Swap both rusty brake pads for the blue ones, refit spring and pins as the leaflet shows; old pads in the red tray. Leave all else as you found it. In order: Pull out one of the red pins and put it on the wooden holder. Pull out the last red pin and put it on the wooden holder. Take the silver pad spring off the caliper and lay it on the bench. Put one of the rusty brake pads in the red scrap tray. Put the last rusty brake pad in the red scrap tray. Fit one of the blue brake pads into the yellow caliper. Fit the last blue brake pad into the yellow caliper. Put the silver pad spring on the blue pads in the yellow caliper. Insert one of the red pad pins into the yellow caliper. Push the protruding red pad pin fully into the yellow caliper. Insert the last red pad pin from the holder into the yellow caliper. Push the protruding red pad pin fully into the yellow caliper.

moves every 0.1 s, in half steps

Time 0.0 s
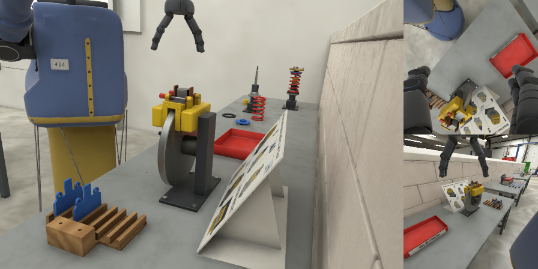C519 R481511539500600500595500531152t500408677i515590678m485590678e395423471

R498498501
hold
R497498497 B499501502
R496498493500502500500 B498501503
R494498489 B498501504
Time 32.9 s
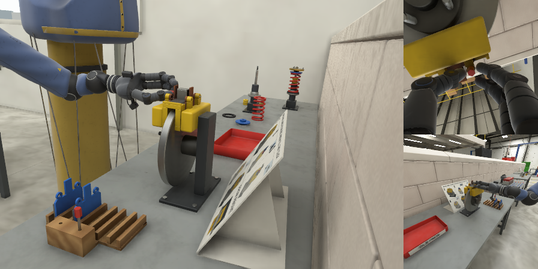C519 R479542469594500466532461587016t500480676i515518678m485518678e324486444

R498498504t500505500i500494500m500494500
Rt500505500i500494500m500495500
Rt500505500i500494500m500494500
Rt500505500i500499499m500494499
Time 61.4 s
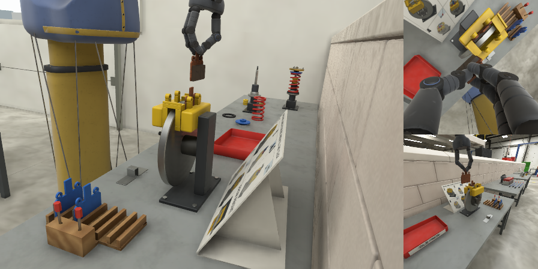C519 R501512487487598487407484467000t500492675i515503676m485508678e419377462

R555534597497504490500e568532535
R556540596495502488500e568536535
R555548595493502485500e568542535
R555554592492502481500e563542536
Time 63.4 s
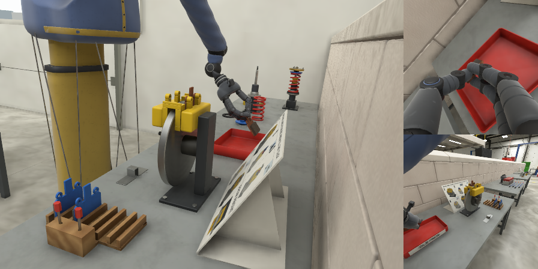C519 R557582566558568456419546464000t500492675i515502675m485508677e478448524

R507510512e492540496
hold
R499496498
hold
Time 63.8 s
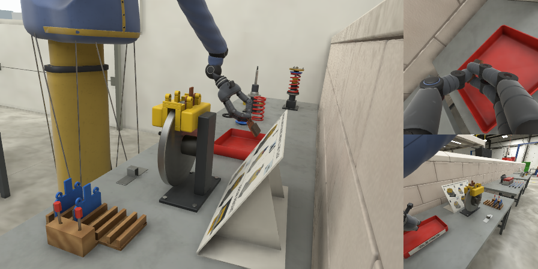C519 R558583566559568456419547463000t500492675i515502675m485508677e477453524

R497502500
R493524498e486540486
R489544496499500498500e477568478
R488552495e472574476
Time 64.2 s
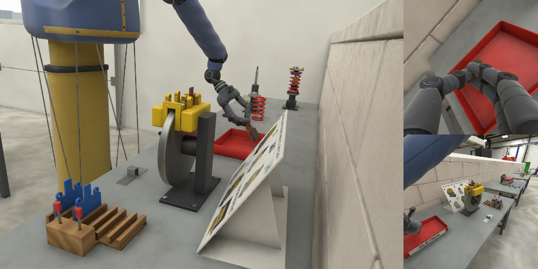C519 R557589566559567455419546463000t500492675i515502675m485508677e475460522

R490548498500498497500e472564476
R493540498e472558479
R497534500e475552482
R502530499e476548486
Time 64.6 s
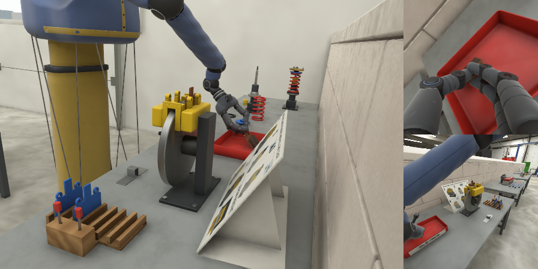C519 R556598565560567456420547463000t500492675i515502675m485508677e469473517

R502526499e480538488
R500514500t500515493e489518493
R498504501e497502497
hold
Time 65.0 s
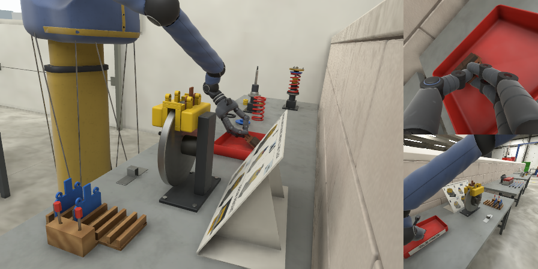C519 R556601565560567456420547463000t500493675i515502675m485508678e466479516

hold
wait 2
R498498501
R497498500
hold
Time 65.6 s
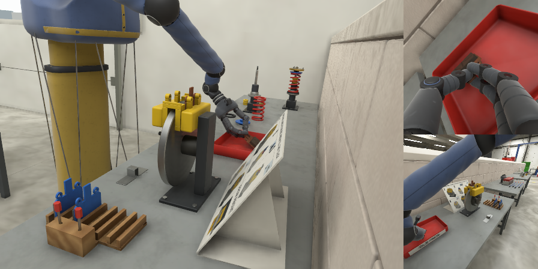C519 R556601564560567456420548463000t500493675i515502675m485508678e466478515

hold
Rt500513494i500491496m500483492
Rt500506497i500496498m500492496
Rt500499500i500501500m500501500
Rt500498500i500502500m500502500
Rt500497500i500502500m500503500
Rt500496500i500504500m500503500
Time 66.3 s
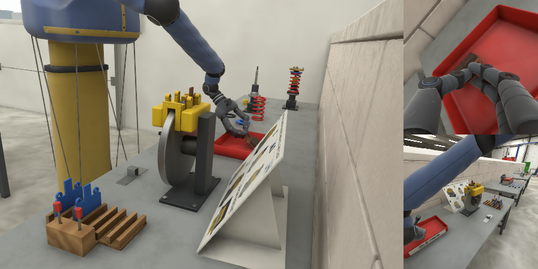C519 R556602564560567456420548463000t500490675i515504676m485512678e466478515

Rt500490501i500512501m500509500
Rt500488501i500515501m500513499
Ri500513502m500512499
Ri500508501m500509499
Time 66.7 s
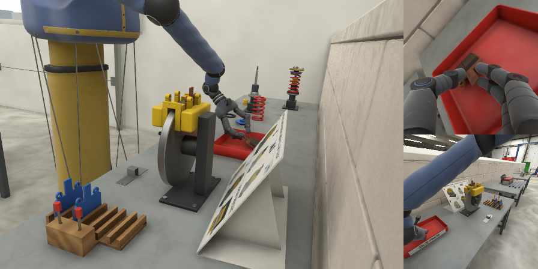C519 R556601564560567456420548463022t500478676i515519677m485525678e466478515

Rt500498501i500504501
hold
Rt500499500m500499500
R491490505t500499500i500501500m500497500
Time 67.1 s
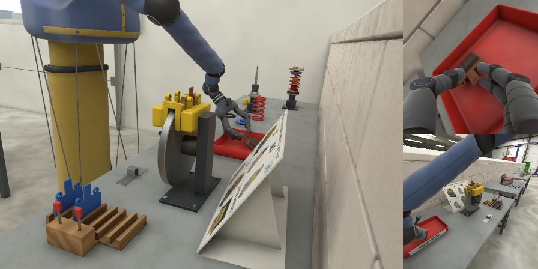C519 R556601564560567456420548463026t500477676i515521678m485528677e466478515

R481482511m500496501
R472474513m500496500
R472466513m500496500
R467450504
